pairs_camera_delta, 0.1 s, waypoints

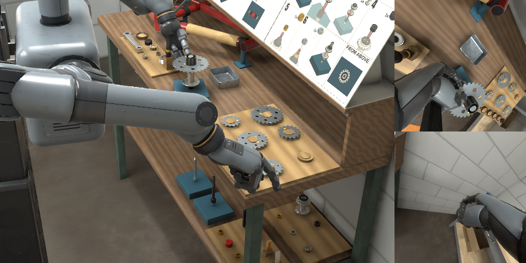R 96 118 1316, 9 83 55, 99 -1 -15, 0, tips 35 77 95, 30 110 121, 6 40 65, -13 38 60. L -28 -240 2107, 34 72 -61, -13 -60 -79, 15, tips 18 -33 122, 25 -65 124, 6 -64 124, -13 -41 60. Base. Camera 1094, 0 -83 -56

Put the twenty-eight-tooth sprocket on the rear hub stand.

R: position x=-1 y=+0 z=+0 thumb thumb_x=+0 thumb_y=+0 thumb_z=+0 index index_x=+0 index_y=-1 index_z=+0 middle middle_x=+0 middle_y=+0 middle_z=+0 ring ring_x=+0 ring_y=+0 ring_z=+0 | L: position x=+0 y=-1 z=+0 rotation rx=+0.2 ry=-0.1 rz=-0.4 grip=+10 thumb thumb_x=-1 thumb_y=+6 thumb_z=+2 index index_x=+1 index_y=-2 index_z=+0 middle middle_x=+0 middle_y=-3 middle_z=+0 ring ring_x=+0 ring_y=+2 ring_z=+5
